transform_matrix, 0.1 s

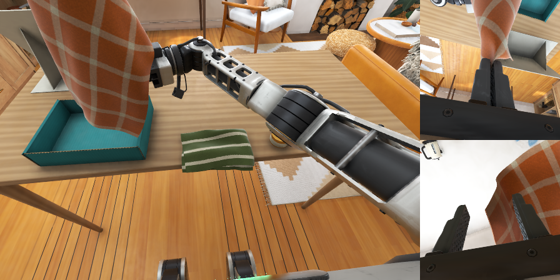R 503 170 226, -30 95 0, -95 -30 0, 55. L 455 150 586, 38 2 -93, -3 100 1, 2. Base. Head -6 53. Camera 114 -7 464, 60 -6 -79, -10 -100 0
right matrix: 0.000 -0.954 -0.300 0.503 -0.003 -0.300 0.954 0.170 -1.000 0.001 -0.003 0.226; gripper: 0.055
left matrix: -0.926 -0.029 0.376 0.455 -0.025 1.000 0.016 0.150 -0.376 0.005 -0.926 0.586; gripper: 0.002
base: 0.000 0.000 0.000
head: -0.099 0.919

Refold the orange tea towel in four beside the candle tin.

right matrix: 0.000 -0.954 -0.300 0.503 -0.002 -0.300 0.954 0.169 -1.000 0.001 -0.002 0.226; gripper: 0.035
left matrix: -0.926 -0.028 0.376 0.455 -0.024 1.000 0.015 0.150 -0.376 0.005 -0.926 0.586; gripper: 0.000
